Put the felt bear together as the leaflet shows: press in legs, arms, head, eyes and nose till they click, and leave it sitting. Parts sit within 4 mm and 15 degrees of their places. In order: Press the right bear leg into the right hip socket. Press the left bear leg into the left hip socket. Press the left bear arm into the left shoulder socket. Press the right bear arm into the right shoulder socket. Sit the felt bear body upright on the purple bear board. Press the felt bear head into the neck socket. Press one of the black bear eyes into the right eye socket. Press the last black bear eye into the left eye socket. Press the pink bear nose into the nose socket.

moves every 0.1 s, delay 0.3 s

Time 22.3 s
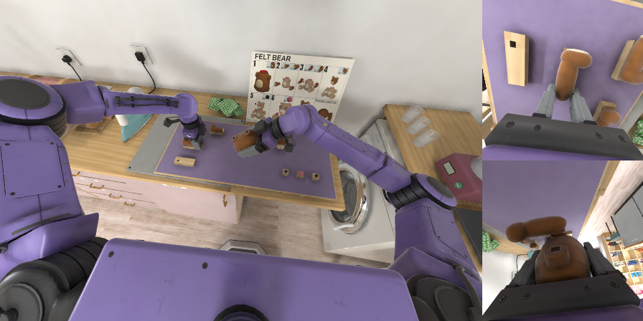C558 R500621338424564509489501401079e607596281 L455648359500600500516500599027e408550303 E506558

L500484500
L500466500501502500500
L505447497503509497500
L511436492506518493500e476480476
R500499499500501500500 L519436487509529488500e466490471
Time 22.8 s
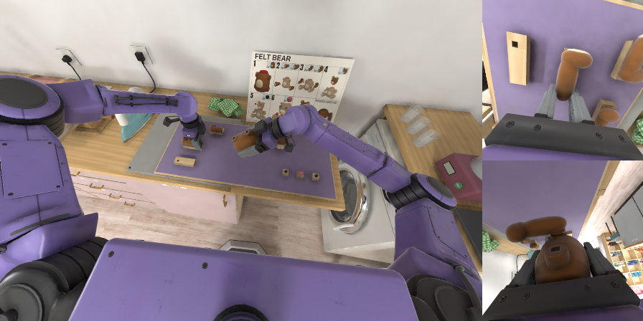C558 R500621338424564509489500401079e607596281 L455645359500600500516500599027e407550302 E506558

L526443483512539484500
L531453480514545481500
L534460479515548480500
L534463477516548479500
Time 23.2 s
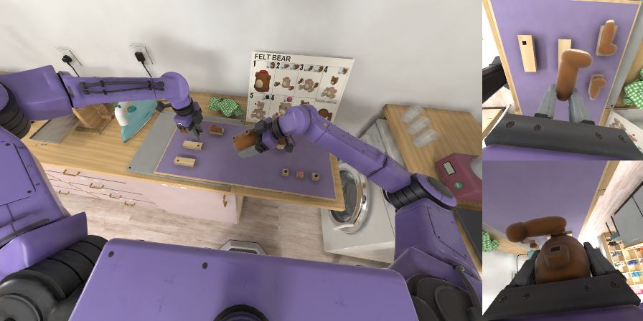C558 R500621338424564509489500401079e606596281 L458625356509599507537490592027e400543295 E506558

L533464476516548479500
L533465474516548479500
L534469473516547480500
L538480474514542481500
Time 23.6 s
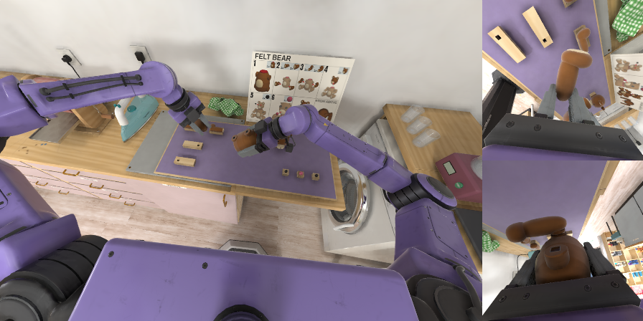C558 R500621338424564509488500401079e607596281 L468613350533594512571467563027e389547287 E506558

L541493477512535484500
R501499500 L537507484507524489500
L529515491e510511515
L517514496
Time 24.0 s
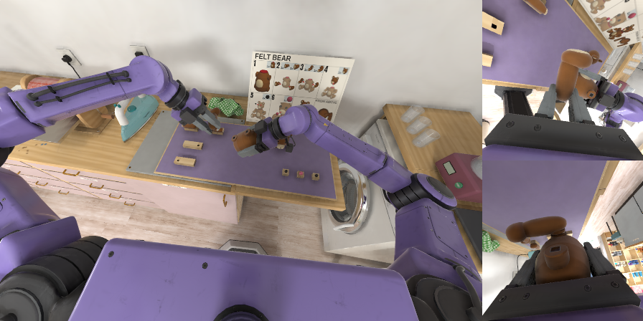C558 R500621338424564509488500401079e607596281 L481602340559580501580441507027e385553285 E506558

L508508498
hold
hold
hold
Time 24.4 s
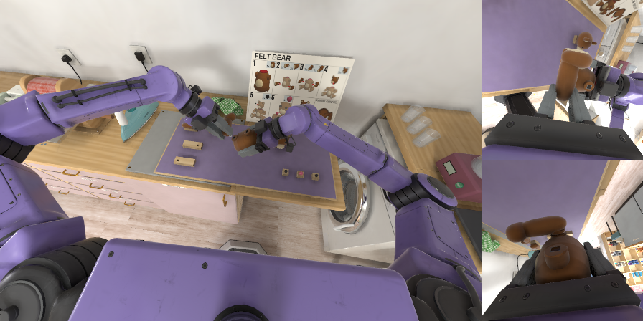C558 R500621338424564509488500401079e606596281 L489606337565576495576435492027e388556290 E506558

hold
L502501500
L503502500
L504503501
L505503501
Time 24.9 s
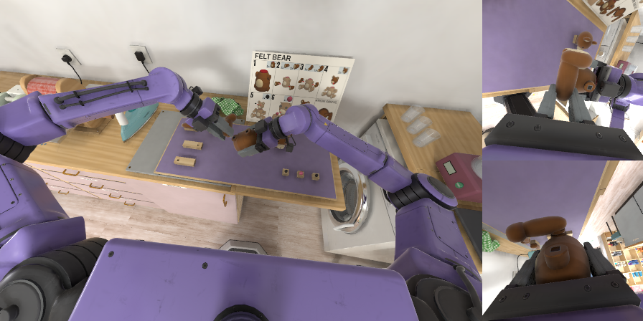C558 R500621338424564509488500401079e607596281 L490606337565576495576435492027e388557290 E506558

L505504501
L505504500
L504505499
L504505499
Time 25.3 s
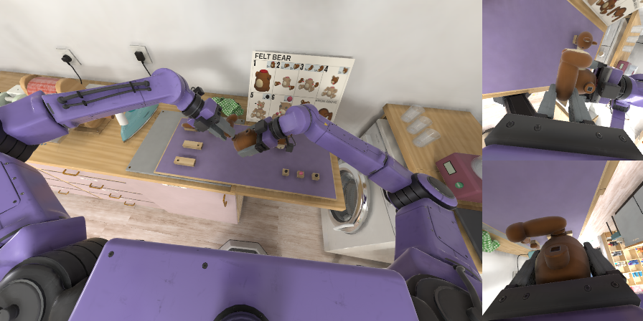C558 R500621338424564509488500401079e607596281 L491607337565576495576435492027e389557291 E506558

L505506499
L506506499
L506507499
L505506500501500499500
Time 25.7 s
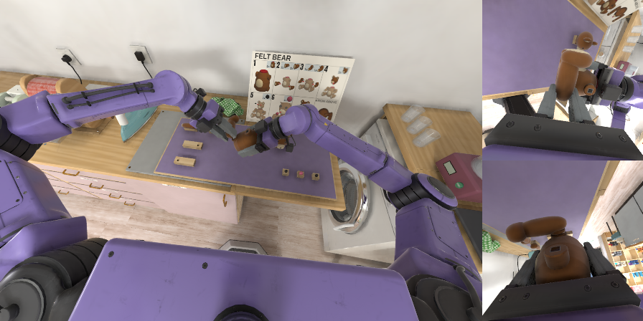C558 R500621338424564509488500401079e607596281 L492608337565576495576435492027e390557292 E506558

L504504500
L503503499
L501501499
L500499499
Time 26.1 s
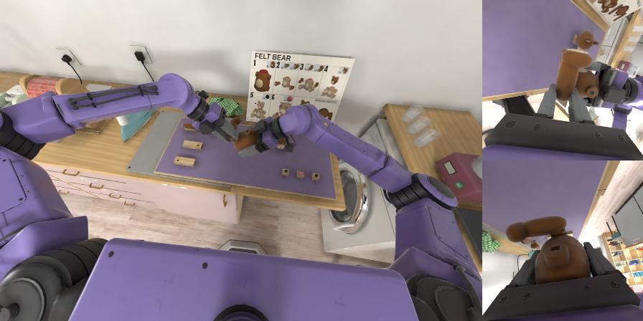C558 R500621338424564509488500401079e607596281 L494610337565576495576435492027e391557293 E506558

L498497500
L497496500
hold
hold
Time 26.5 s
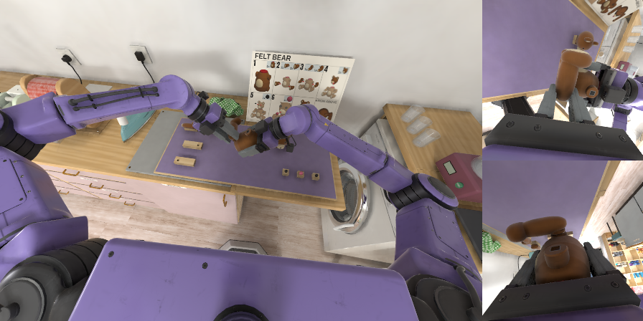C558 R500621338424565510488500401079e607596281 L494610337565576496575435492027e390557293 E506558

hold
L500498500500501500533
hold
R501500499500499500500
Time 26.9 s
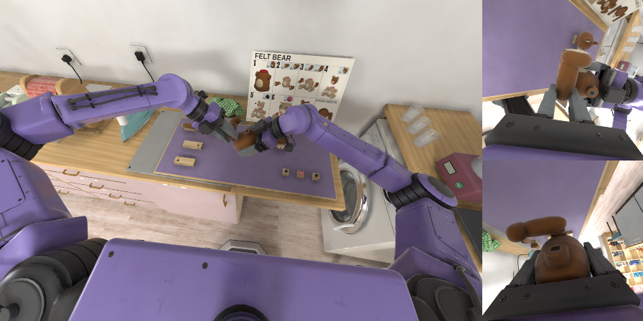C558 R500621338424564510488500401079e607596281 L493610337565576496575435492027e390557292 E506558

hold
L499500499
L492491500
L481479502
